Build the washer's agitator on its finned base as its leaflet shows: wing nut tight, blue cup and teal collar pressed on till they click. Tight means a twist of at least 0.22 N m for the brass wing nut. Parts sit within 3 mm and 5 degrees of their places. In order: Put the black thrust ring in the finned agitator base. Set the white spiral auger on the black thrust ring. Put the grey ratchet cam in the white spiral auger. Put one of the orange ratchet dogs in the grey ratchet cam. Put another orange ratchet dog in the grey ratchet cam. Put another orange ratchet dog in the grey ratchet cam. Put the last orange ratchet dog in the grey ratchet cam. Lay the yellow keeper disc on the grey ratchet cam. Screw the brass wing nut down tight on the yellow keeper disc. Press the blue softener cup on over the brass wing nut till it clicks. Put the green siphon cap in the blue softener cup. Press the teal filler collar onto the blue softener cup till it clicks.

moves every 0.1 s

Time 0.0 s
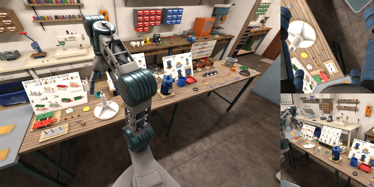C540 R463582370500600500428500431161t500407658i593500658m500593658r407500658e502549318 E456540

hold
B500500497
B500500490
B500500479
B500500468
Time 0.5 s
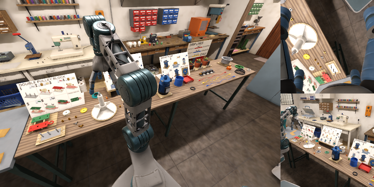C540 R463582370500600500428500431161t500407658i593500658m500593658r407500658e501549318 E456540

R501500501 B500500459
B500500451
B500500443
R501500500 B500500436
B500500431
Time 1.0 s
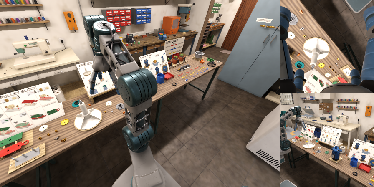C540 R463582370500600500428500431161t500407658i593500658m500593658r407500658e501549318 E456540

B500500427
B500500423
B500500421
B500500420
B500500421
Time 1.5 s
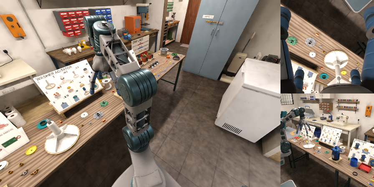C540 R463582370500600500428500431161t500407658i593500658m500593658r407500658e500549318 E456540

B500500424
B500500428
B500500432
B500500438
B500500445
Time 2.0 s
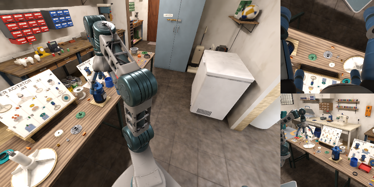C540 R463582370500600500428500431161t500407658i593500658m500593658r407500658e501549318 E456540

B500500453
B500500462
B500500472
B500500482
R498500499 B500500492
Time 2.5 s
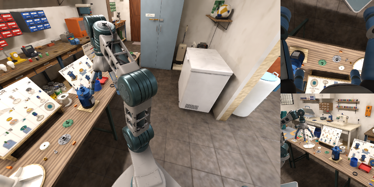C540 R463582370500600500428500431161t500407658i593500658m500593658r407500658e502549318 E456540

B504500497
B513500495
B524500490
B535500484
B544499479
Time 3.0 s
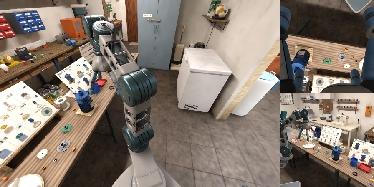C540 R462582370500600500428500431161t500407658i593500658m500593658r407500658e503549317 E456540

R500500501 B552499475
B558499474
B562498473
B565498470
R501500501 B566498471
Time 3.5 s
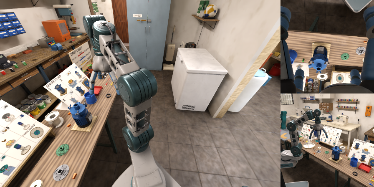C540 R463582370500600500428500431161t500407658i593500658m500593658r407500658e504549316 E456540

B564498472
B561498473
B556499476
B549499479
B541499481
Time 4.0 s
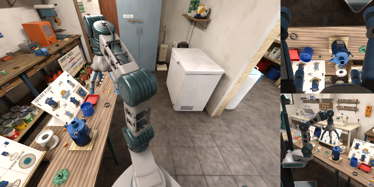C540 R463582370500600500428500431161t500407658i593500658m500593658r407500658e503549316 E456540

B532499485
R500500499 B522500491
B510500497
hold
hold
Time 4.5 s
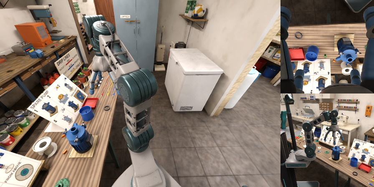C540 R463582370500600500428500431161t500407658i593500658m500593658r407500658e501549319 E456540

hold
hold
hold
R494514508500505500500t500502500i498500500m500498500r502500500
R487530518500510500500t500511500i489500500m500489500r511500500
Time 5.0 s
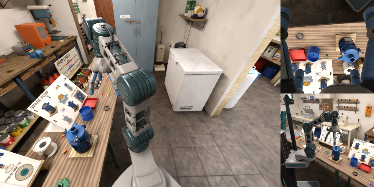C540 R461586372500600500425500434161t500408658i592500658m500592658r408500658e501549319 E456540

R482540526500514500500t500512500i488500500m500488500r512500500
R480543529500516500500t500511500i489500500m500489500r511500500
R479546530501517500500t500511499i490500499m500490499r510500499
R478549531501517500500t500511500i489500500m500489500r511500500
R479549530501518501500t500511500i489500500m500489500r511500500
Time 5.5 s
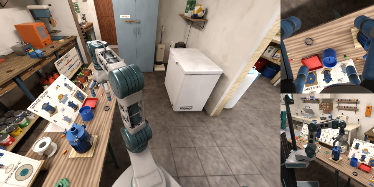C540 R450610387501600499409500459127t500428658i574500658m500574658r426500658e493550328 E456540

R479548531501518501500t500512500i489500500m500489500r511500500
R479548532501517501500t500511500i489500500m500489500r511500500
R478549533501517500500t500511500i489500500m500489500r511500500
R479550533501518500500t500512500i489500500m500489500r511500500
R479550532502518501500t500512500i489500500m500489500r511500500
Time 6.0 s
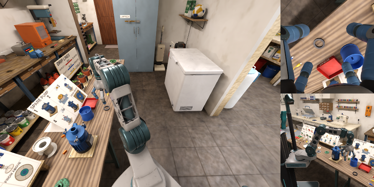C540 R439636404501600499400501490093t500446658i558500658m500558658r442500658e479557344 E456540

R480550532502517501500t500506500i488500500m500488500r512500500
R480549532501517501500t500505500i495500500m500495500r505500500
R480549532501517500500t500503500i495500500m500495500r505500500
R481547530501516500500t500504499i495500499m500495499r505500499
R484542525502514501500t500510497i483500496m500483496r517500496
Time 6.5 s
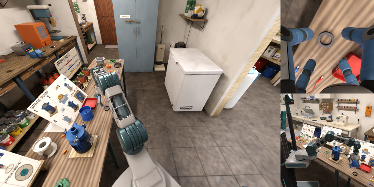C540 R429662420501600499402501520075t500454657i548500657m500548657r452500657e466575361 E456540

R488536520502511501500t500504499i494500499m500494499r506500499
R492528513501506501500t500498501i502500501m500502501r498500501
R496521507
R499511503i505500501m500505501r495500501
hold
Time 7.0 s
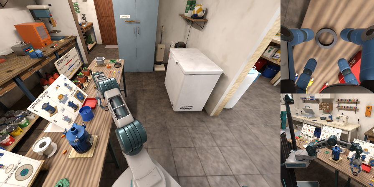C540 R426673424500600499404500528073t500454658i546500658m500546658r454500658e462587366 E456540

hold
hold
hold
hold
R500513501
R500525503
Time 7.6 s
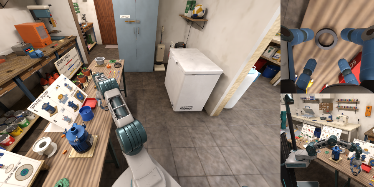C540 R426677425500600500404500528074t500454658i547500658m500547658r453500658e462587367 E456540

R501530503
R501526502
R501519501501500500500
R500513501t500505500i495500500m500495500r505500500
hold
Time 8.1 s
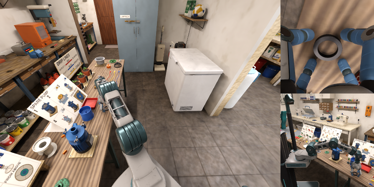C540 R426687426500600500404500528070t500456658i545500658m500545658r455500658e461594369 E456540

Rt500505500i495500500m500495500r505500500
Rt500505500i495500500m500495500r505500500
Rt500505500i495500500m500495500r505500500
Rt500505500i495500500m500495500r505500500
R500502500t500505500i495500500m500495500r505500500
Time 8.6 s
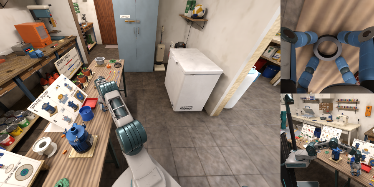C540 R426687426500600500404500528056t500463658i539500658m500538658r463500657e461594369 E456540

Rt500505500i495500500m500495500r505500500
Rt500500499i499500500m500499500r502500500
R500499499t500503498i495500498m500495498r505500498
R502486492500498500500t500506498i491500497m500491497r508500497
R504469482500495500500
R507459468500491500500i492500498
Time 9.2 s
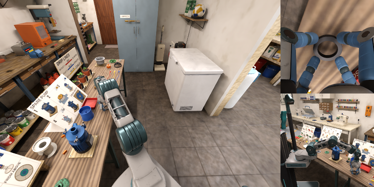C540 R427681422500600500403500524050t500466657i535500657m500535657r466500657e462586366 E456540

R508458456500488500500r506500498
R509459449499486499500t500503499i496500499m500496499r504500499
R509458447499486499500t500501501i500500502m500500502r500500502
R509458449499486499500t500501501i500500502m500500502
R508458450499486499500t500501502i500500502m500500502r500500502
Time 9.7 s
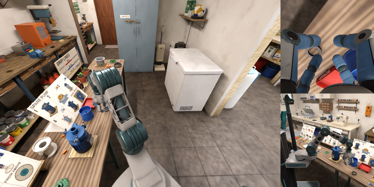C540 R432659397500600502400500501040t500470657i530500657m500529657r471500656e471561346 E456540

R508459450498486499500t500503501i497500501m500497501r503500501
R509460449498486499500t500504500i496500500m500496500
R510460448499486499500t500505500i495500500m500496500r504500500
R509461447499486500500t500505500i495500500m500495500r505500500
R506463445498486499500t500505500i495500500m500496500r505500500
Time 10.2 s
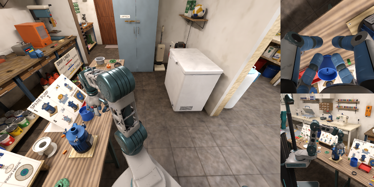C540 R437638370499600502403500476029t500476657i525500657m500524657r476500657e487550322 E456540

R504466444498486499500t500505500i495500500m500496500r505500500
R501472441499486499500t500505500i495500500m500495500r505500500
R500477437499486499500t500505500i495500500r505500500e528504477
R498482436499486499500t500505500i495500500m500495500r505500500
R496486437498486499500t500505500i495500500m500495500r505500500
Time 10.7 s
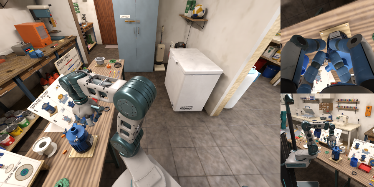C540 R437624339499600502412500452016t500484658i518500657m500518657r483500657e503550307 E456540

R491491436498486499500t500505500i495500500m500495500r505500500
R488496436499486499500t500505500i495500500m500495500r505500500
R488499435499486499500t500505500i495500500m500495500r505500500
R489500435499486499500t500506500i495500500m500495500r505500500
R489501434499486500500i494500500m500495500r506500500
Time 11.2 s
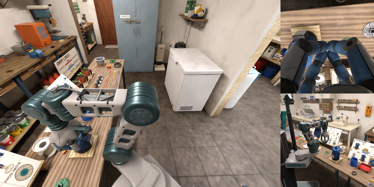C540 R433622305500600501427501432004t500489659i512500658m500512658r488500658e504553305 E456540

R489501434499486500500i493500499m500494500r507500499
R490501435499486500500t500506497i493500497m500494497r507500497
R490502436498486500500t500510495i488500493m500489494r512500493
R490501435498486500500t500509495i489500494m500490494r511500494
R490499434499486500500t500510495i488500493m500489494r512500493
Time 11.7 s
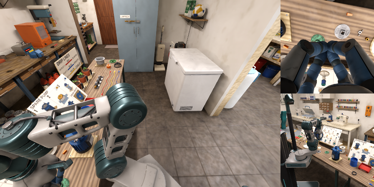C540 R428623271500600501446501416001t500491659i511500659m500510658r489500659e493552302 E456540

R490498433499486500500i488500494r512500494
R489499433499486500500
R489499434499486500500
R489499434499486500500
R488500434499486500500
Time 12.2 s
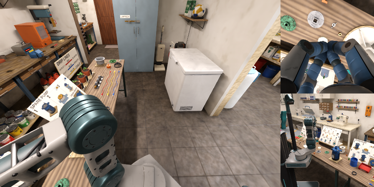C540 R422622237500600501469501405001t500491659i511500659m500510658r489500659e475549285 E456540

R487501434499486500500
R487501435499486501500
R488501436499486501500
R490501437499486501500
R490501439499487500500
